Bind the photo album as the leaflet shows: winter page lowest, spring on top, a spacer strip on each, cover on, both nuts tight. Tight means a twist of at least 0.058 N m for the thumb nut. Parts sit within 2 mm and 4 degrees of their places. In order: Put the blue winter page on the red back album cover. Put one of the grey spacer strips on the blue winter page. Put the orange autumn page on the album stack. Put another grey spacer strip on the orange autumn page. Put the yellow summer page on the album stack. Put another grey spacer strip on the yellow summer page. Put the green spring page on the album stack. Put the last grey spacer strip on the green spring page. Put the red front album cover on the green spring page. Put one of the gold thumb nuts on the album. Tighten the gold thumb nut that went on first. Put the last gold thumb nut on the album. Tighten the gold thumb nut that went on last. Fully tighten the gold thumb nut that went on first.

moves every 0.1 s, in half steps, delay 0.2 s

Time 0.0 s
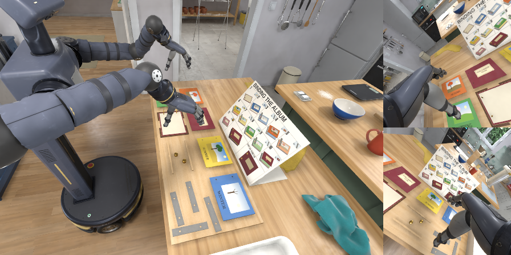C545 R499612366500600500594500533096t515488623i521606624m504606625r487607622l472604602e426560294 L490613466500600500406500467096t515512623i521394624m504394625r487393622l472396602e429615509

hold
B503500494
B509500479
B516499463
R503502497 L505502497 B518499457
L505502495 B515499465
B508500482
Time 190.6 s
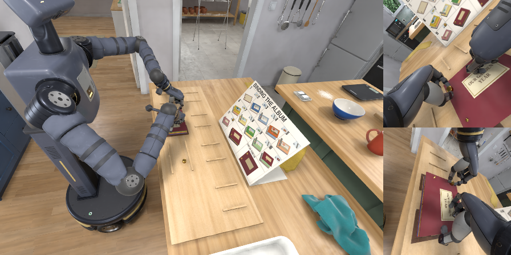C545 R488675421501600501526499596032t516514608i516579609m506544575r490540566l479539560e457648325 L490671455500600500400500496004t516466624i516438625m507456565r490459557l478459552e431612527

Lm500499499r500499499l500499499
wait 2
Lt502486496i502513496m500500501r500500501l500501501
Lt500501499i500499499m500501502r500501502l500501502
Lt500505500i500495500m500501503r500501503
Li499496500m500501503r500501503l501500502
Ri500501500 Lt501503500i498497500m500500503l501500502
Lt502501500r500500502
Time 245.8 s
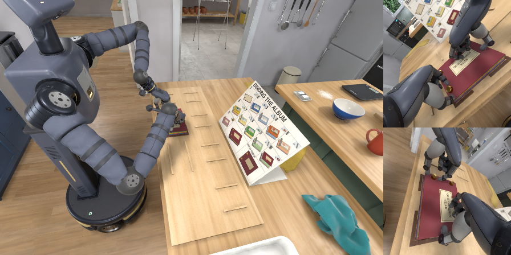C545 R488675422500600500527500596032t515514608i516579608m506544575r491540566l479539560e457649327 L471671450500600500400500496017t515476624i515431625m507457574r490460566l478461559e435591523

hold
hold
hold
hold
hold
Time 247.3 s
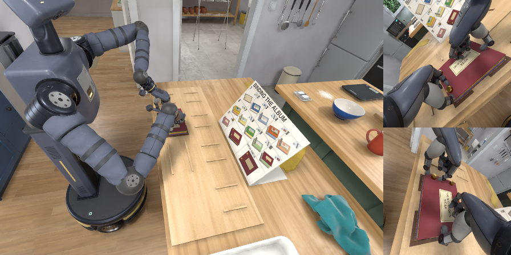C545 R488675422500600500527500596032t515514608i516580608m506544575r491540566l479539560e457649327 L471671450500600500400500496017t515476624i515431625m507457574r490460566l478461559e435591523

hold
hold
hold
hold
hold
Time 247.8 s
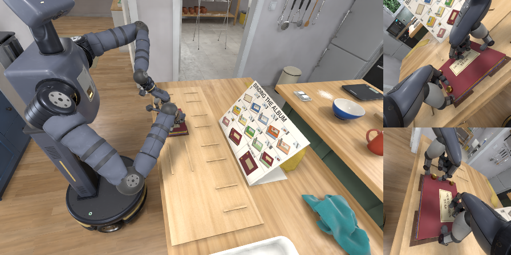C545 R488675422500600500527500596032t515514608i516580608m506544575r491540566l479539560e457649327 L471671450500600500400500496017t515476624i515431625m507457574r490460566l478461559e435591523

hold
hold
hold
hold
hold
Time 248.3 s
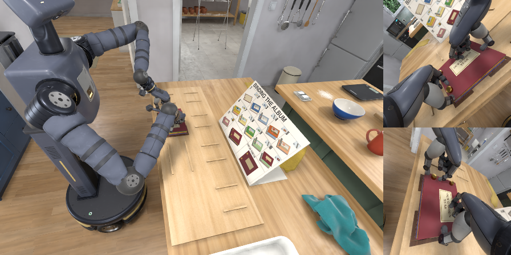C545 R488675422500600500527500596032t515514608i516580608m506544575r491540566l479539560e457649327 L471671450500600500400500496017t515476624i515431625m507457574r490460566l478461559e435591523

hold
hold
hold
hold
hold
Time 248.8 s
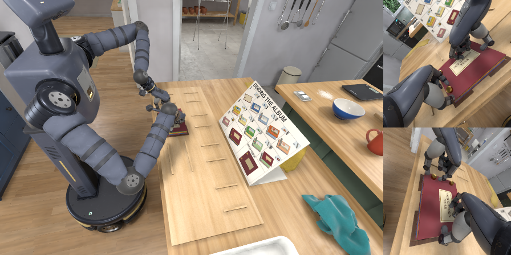C545 R488675422500600500527500596032t515514608i516580608m506544575r491540566l479539560e457649327 L471671450500600500400500496017t515476624i515431625m507457574r490460566l478461559e435591523

hold
hold
hold
hold
hold
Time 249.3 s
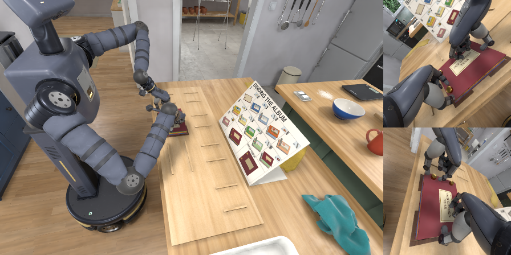C545 R488675422500600500527500596032t515514608i516580608m506544575r491540566l479539560e457649327 L471671450500600500400500496017t515476624i515431625m507457574r490460566l478461559e435591523

hold
hold
hold
hold
hold
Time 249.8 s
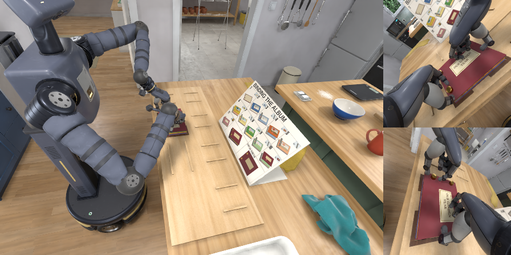C545 R488675422500600500527500596032t515514608i516579608m506544575r491540566l479539560e457649327 L471671450500600500400500496017t515476624i515431625m507457574r490460566l478461559e435591523

hold
hold
hold
hold
hold
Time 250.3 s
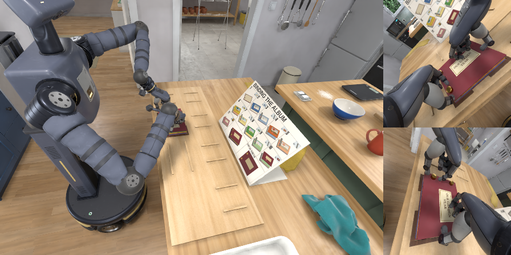C545 R488675422500600500527500596032t515514608i516580608m506544575r491540566l479539560e457649327 L471671450500600500400500496017t515476624i515431625m507457574r490460566l478461559e435591523

hold
hold
hold
hold
hold
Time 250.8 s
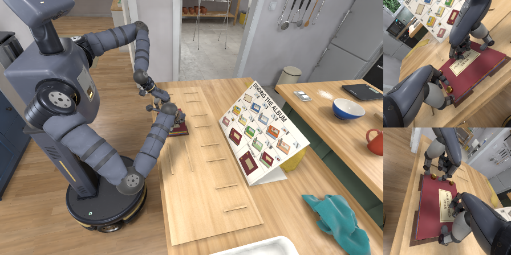C545 R488675422500600500527500596032t515514608i516580608m506544575r491540566l479539560e457649327 L471671450500600500400500496017t515476624i515431625m507457574r490460566l478461559e435591523

hold
hold
hold
hold
hold
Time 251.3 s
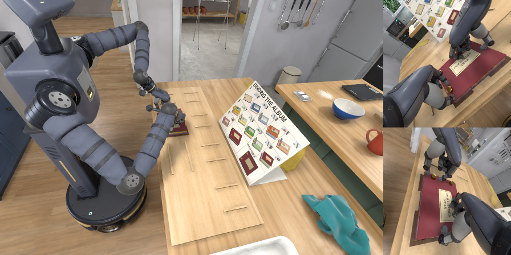C545 R488675422500600500527500596032t515514608i516580608m506544575r491540566l479539560e457649327 L471671450500600500400500496017t515476624i515431625m507457574r490460566l478461559e435591523

hold
hold
hold
hold
hold
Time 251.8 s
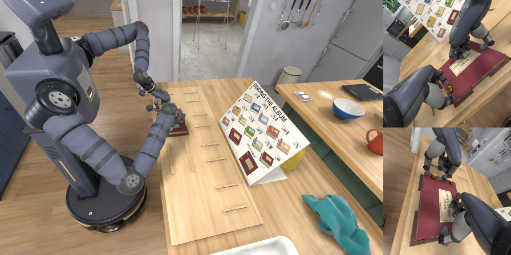C545 R488675422500600500527500596032t515514608i516580608m506544575r491540566l479539560e457649327 L471671450500600500400500496017t515476624i515431625m507457574r490460566l478461559e435591523

hold
hold
hold
hold
hold
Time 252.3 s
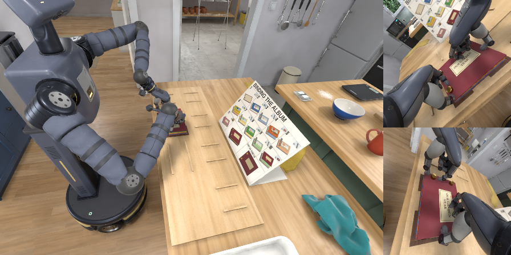C545 R488675422500600500527500596032t515514608i516580608m506544575r491540566l479539560e457649327 L471671450500600500400500496017t515476624i515431625m507457574r490460566l478461559e435591523

hold
hold
L503500510
L499500521
L485500521e483496515
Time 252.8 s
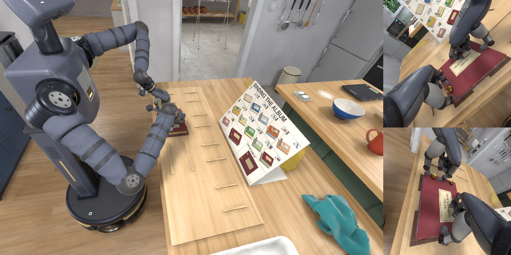C545 R488675422500600500527500596032t515514608i516580608m506544575r491540566l479539560e457649327 L471671450500600500400500496017t515476624i515431625m507457574r490460566l478461559e434591524

R498512501 L470502510e489500511
L477502492e505502495
L496502476e520502480
L503500464e529502468
L509500458e529502469
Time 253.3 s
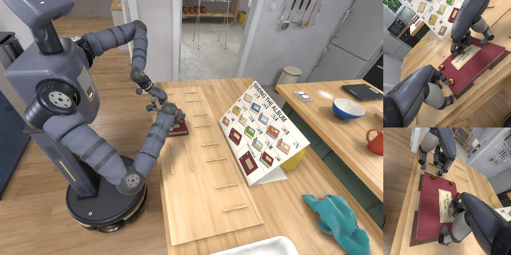C545 R488675422501600500527500596032t515514608i516579608m506544575r491540566l479539560e457649327 L467671452500600501400500495017t515475624i515430625m507457574r490460566l478461559e433591525

L537500469e520500476
L563498489e509498487
L552498515e495494503
L520500530
L502504537
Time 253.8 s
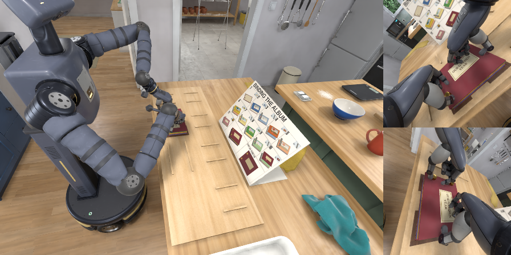C545 R488675421500600500527500596032t515515608i516580608m506544575r491540566l479539560e457649327 L477670447500600500400500496018t516477624i515430625m507457574r490460566l478461559e437590520

L495510535
L464510522
L436512507t496499500e486510518
L449508487t499500500e507506494
L482500472
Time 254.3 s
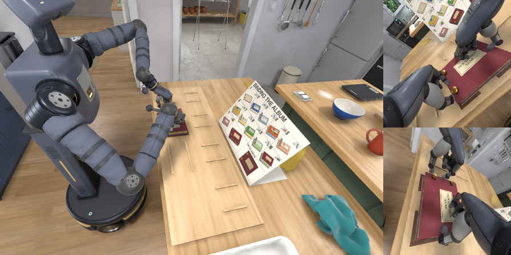C545 R488675422500600500526500596032t515514608i516579608m506544575r491540566l479539560e457649327 L470670453500600500400500496017t515476624i515430625m507457574r490460566l478461559e432591526

R499514498 L500498463
L509498458
R499512498 L539502467
L565508487e511500487
L555504512e497494503
